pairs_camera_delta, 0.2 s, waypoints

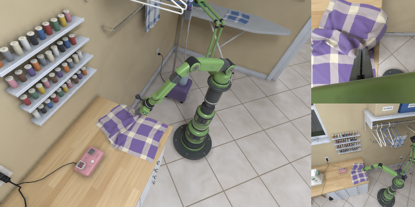R -132 63 1270, -61 42 67, 15 -77 62, 1. Camera 1866, 6 -62 -78

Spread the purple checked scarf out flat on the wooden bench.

position x=+28 y=+28 z=+19 rotation rx=+0.2 ry=-0.4 rz=+0.3 grip=-1
